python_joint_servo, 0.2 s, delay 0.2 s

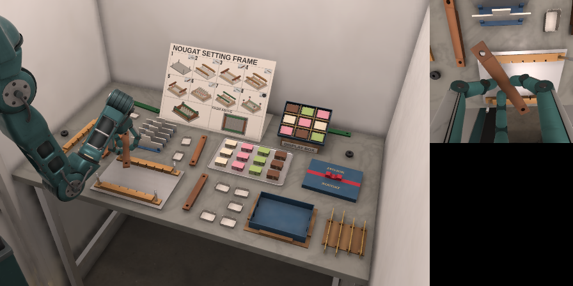R joints -3 5 125 43 -109 124, 395 89 108, 8 3 -100, -18 -98 -4, 23, tips 0 -18 148, 23 13 151, -13 7 148. Torso joints 744. Base. Camera -198 -873 1012, 57 53 -63, 68 -74 0
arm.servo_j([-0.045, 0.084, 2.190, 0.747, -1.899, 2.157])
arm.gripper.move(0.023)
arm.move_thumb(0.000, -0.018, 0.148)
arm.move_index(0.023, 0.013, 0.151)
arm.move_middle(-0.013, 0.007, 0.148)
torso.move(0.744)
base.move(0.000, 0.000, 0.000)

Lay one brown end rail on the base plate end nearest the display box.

arm.servo_j([0.143, 0.107, 2.167, 0.715, -1.910, 2.197])
arm.gripper.move(0.007)
arm.move_thumb(0.000, -0.017, 0.148)
arm.move_index(0.012, 0.007, 0.146)
arm.move_middle(-0.012, 0.007, 0.147)
